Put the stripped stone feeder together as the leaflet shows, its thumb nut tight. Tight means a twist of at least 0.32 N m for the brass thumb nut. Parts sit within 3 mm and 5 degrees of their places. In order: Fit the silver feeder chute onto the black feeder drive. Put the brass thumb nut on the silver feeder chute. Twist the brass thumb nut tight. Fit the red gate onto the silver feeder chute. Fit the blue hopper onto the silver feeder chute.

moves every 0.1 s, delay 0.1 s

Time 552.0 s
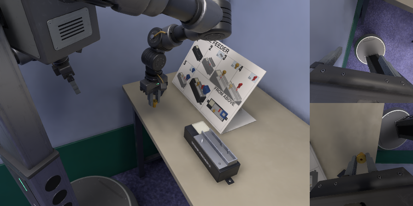C540 R504667452500600500422500437027e549565425 L412656473517598509547500411110e344612426

R539478449499491500500e535472446
R541484447500490500500e531474438
R542490446500490500500
R542493445500490500500
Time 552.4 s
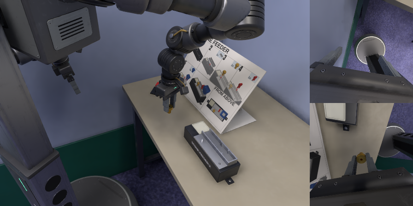C540 R519660432500600500431500428027e561555401 L412656473517598509547500411110e344612426

R543494445500490500500
R542494445500490500500
R540494448500490500500
R534495455500491500500
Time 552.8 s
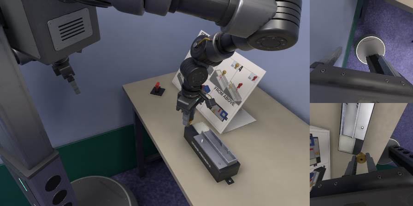C540 R535658410500600500441500419027e563547372 L412656473517598509547500411110e344612425

R527496465500493500500
R517500478
R509503489
R503504497499499500500
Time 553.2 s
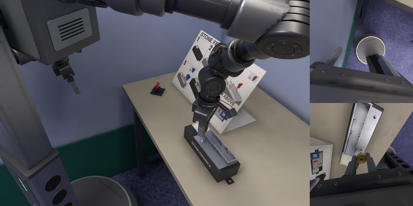C540 R543657400500600500446500416027e561544360 L412656473517598509547500411110e344612426

hold
hold
hold
hold
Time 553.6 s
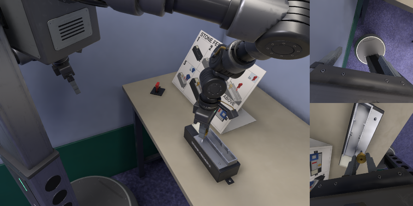C540 R543658400500600500447500415027e561544360 L412656473517598509547500411110e344612426

R500501500
R500503500e501500504
R499505500e501501504
R499505501e501501504
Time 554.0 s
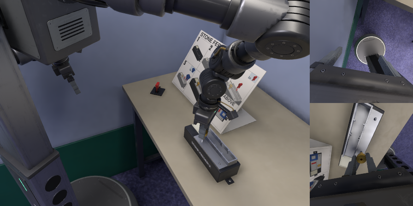C540 R543659400500600500447500415027e561544360 L412656473517598509547500411110e344612426

R499505500
R500505500
R500505500
R500504500
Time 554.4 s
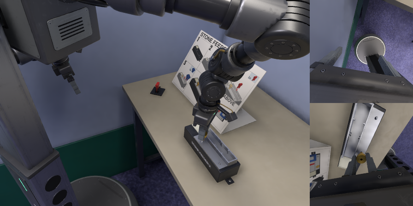C540 R543661400500600500447500415027e562545362 L412656473517598509547500411110e344612426

R500504500
R500504500
R499505500
R499505500
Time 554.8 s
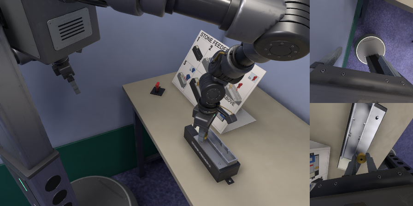C540 R543663400500600500447500415027e562546363 L412656473517598509547500411110e344612426

R500500500
hold
hold
hold
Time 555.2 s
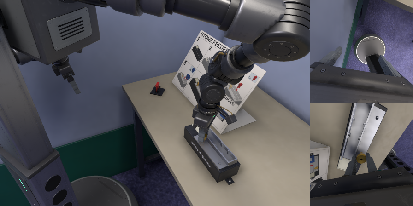C540 R543663400500600500447500415027e562546363 L412656473517598509547500411110e344612426

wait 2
R499500500500525500500
R499500500500550500500
R499500500501565500500
R499500501500566500500
